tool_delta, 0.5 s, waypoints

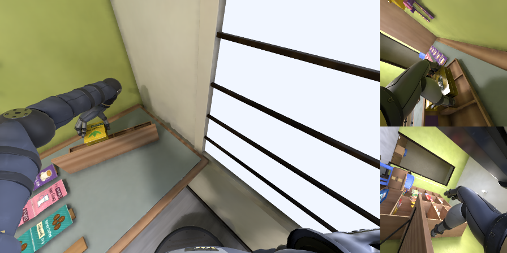R -195 630 -163, -100 0 -5, 4 -33 -94, 96, tips 15 -12 123, 21 106 124, 4 106 125, -13 107 122, -28 104 102. L -434 488 418, -7 96 -27, 87 19 45, 80, tips 16 2 124, 21 -93 125, 4 -93 126, -12 -94 121, -27 -89 109. Base. Head -7 48. Camera 604, 0 74 67, 100 0 0

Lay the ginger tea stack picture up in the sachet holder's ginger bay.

R500500500t500500500i500500500m500500500r500500500l500500500 L500497511500500499485t500480501i500509501m500504500r500503500l500499499
